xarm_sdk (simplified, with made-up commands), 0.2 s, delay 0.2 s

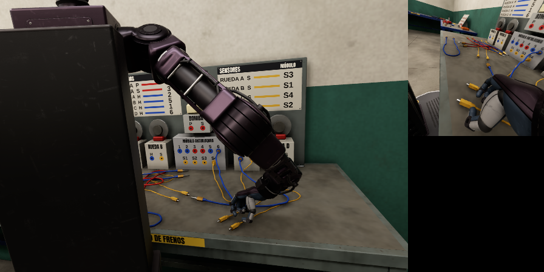R 51 -355 22, -20 39 -90, 89 46 0, 13, tips 14 21 91, 14 58 91, 5 37 62, -8 34 56, -18 33 50. Base. Camera -543 -204 423, 97 -11 -22, -13 -99 -7
arm.set_servo_cartesian([51.0, -355.3, 22.4, -179.9, -26.1, 117.1])
arm.set_gripper_position(139)
arm.move_thumb(14.2, 21.5, 90.7)
arm.move_index(14.2, 57.6, 91.4)
arm.move_middle(5.1, 36.9, 62.4)
arm.move_ring(-8.3, 34.2, 55.9)
arm.move_little(-17.7, 32.9, 50.2)
base.move(0.0, 0.0, 0.0)

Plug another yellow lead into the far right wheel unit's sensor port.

arm.set_servo_cartesian([52.2, -351.1, 12.8, -180.2, -26.1, 120.4])
arm.set_gripper_position(141)
arm.move_thumb(14.3, 21.5, 90.7)
arm.move_index(13.9, 57.5, 91.3)
arm.move_middle(5.1, 37.0, 62.6)
arm.move_little(-17.5, 32.9, 50.3)
base.move(0.1, 0.0, 0.0)
